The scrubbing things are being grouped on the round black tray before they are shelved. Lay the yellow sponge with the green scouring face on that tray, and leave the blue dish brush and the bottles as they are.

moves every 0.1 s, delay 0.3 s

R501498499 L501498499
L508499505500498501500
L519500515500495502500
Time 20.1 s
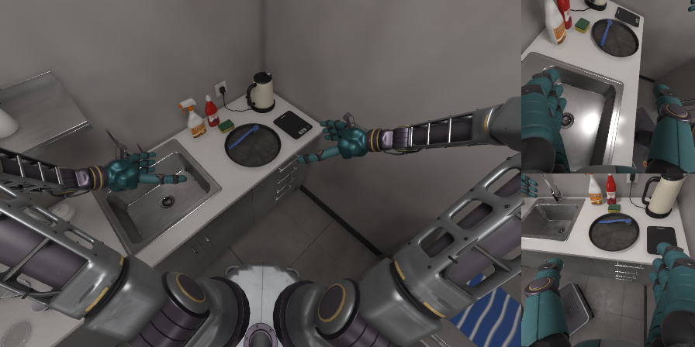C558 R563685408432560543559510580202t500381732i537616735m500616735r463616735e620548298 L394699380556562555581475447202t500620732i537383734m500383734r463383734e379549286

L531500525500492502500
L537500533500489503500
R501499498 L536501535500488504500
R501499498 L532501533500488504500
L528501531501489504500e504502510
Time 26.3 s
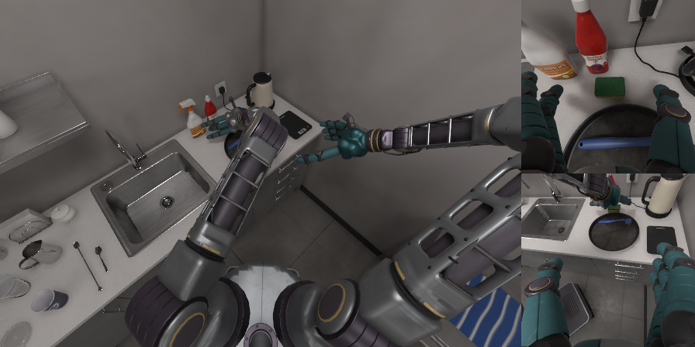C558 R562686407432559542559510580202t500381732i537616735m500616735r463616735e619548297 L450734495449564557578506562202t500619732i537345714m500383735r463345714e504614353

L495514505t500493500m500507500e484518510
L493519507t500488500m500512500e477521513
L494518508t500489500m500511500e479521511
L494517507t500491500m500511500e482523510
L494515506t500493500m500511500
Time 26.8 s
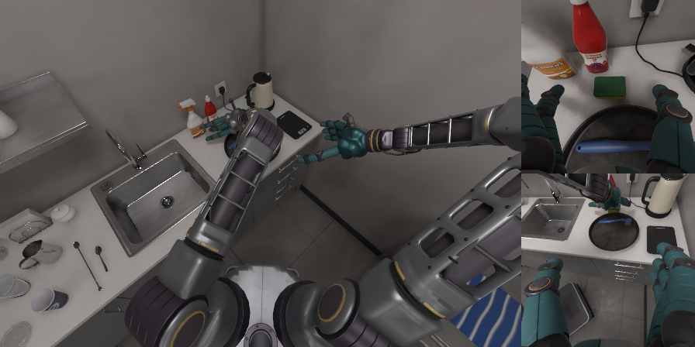C558 R562686408432559543559510580202t500381732i537616735m500616735r463616735e618548297 L448738496449564557578506563199t500616732i537337707m500388735r463337707e501617355

L494517505t500494500m500511500
L494516506t500494499m500511499
L495513504t500493499m500511499
L495508503t500492499m500512500
Lt500492500m500513501
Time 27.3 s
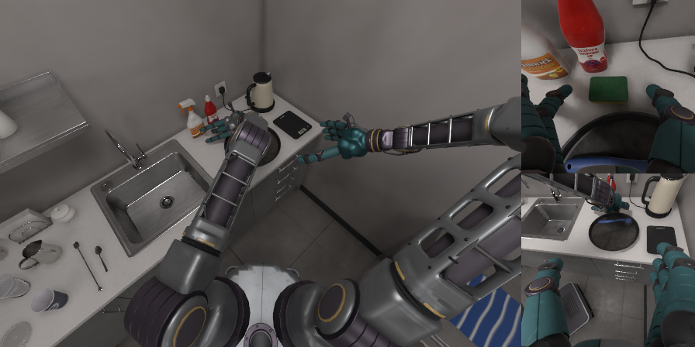C558 R562686407432560543559510580202t500381732i537616735m500616735r463616735e618548297 L446748501449564557577507563168t500602733i537337707m500406735r463336707e493627359

Lt500491500m500513501
L499498498t500491500m500512500
L499499498500500500500t500491500m500511500
Lt500490500m500511500
Lt500490500m500512500
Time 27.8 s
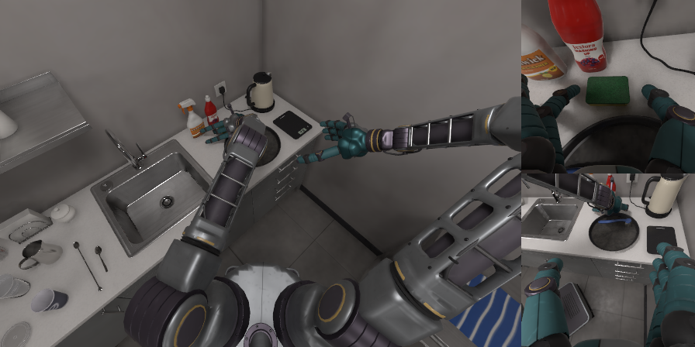C558 R562685407432559542559510580202t500381732i537616735m500616735r463616735e619548297 L444752502449564557578506562138t500591732i537337707m500425735r463336707e491632360

Lt500489500m500512500
Lt500489500m500512500
L499497498t500490500m500512500
L500497498t500491500m500505500
Lt500489500m500505500
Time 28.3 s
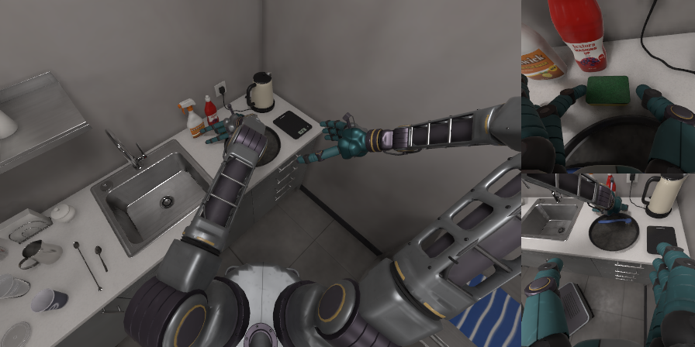C558 R562686407432559542559510580202t500381732i537616735m500616735r463616735e619548297 L444752502449564557578506562107t500577732i537337707m500442735r463336707e490632360

L500498498t500488500
Lt500488500
Lt500488500
L499493498t500488500
L500481498t500498500i500501501m500506499r500501501
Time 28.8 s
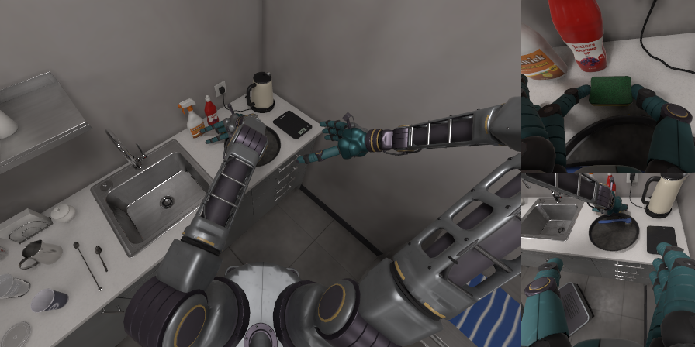C558 R562686407432559542559510580202t500381732i537616735m500616735r463616735e619548297 L445752502449564557578506562086t500564732i537337707m500449735r463336707e491632360

L503468494500501500500t500497499i500507506m500512498r500507506
L508457486499503500500t500496499i500510508m500514498r500510508e516460491
L515457475499505500500t500495499i500510508m500512498r500510508e526453484
L523466464499506501500t500494499i500510508m500509498r500510508e533457478
L527480457498506501500t500494499i500510507m500509498r500510507e541469472
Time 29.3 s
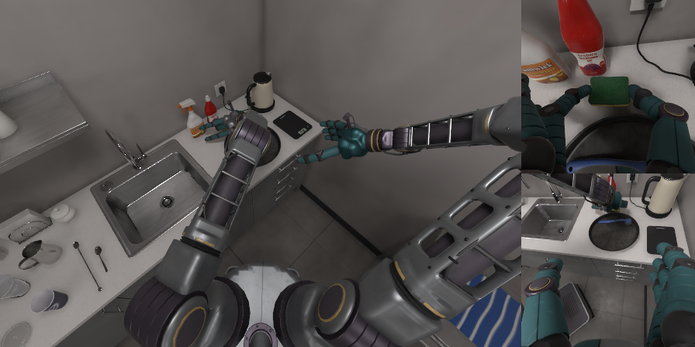C558 R562686407432559542558510581202t500381732i537616735m500616735r463616735e619548297 L446743500450564558579506561077t500558732i537340710m500453735r463340710e493624358

L529491454497507502500t500494499i500511507r500511507e547483468
L529496453498508502500i500511507m500507499r500511507e550495466
L528502451498508502500i500511506m500505499r500511506
L528505451498508502500t500496500i500510506m500504500r500510506
L528509452498507502500t500497500i500502501m500502500r500502501e545519460
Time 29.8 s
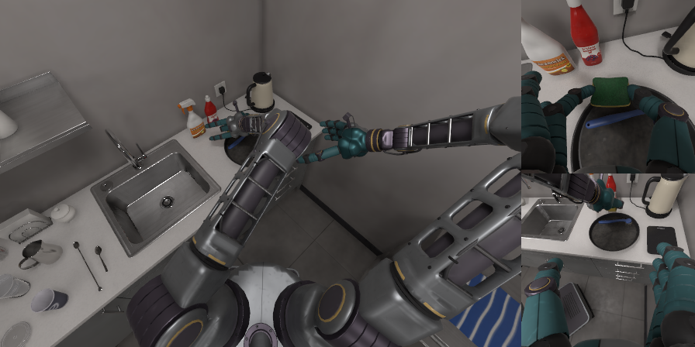C558 R562685408431559542558510581202t500381732i537616735m500616735r463616735e619548297 L460730481460565565588506548069t500555732i537356721m500459734r463356721e517603343

L526512454498507502500t500498500i500494497r500494497e537521463
L523514458498506502500i500488493r500488493e533524463
L520516463498505502500t500498500i500487492m500503500r500487492e526524468
L516516472499504501500i500488492m500502500r500488492
L510513481499503501500t500499500i500490493r500490493
